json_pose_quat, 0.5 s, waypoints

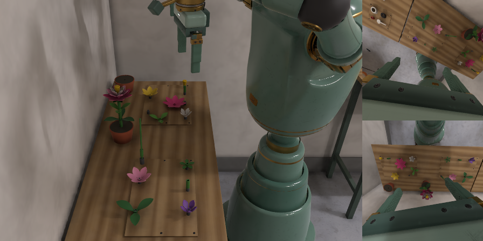R 375 -172 466, 0 0 -100, 0 100 0, 110. L 437 180 487, 0 0 -100, 0 -100 0, 110. Base. Camera 663 966 858, -21 -80 -56, -97 25 1
{"right": {"position": [0.375, -0.172, 0.466], "rotation": [0.002, 0.000, -1.000, 0.000], "gripper": 0.110}, "left": {"position": [0.437, 0.180, 0.487], "rotation": [0.000, 1.000, 0.001, 0.001], "gripper": 0.110}, "base": [0.000, 0.000, 0.000]}

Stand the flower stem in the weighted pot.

{"left": {"position": [0.436, 0.180, 0.487]}, "base": [0.051, 0.058, 0.114]}
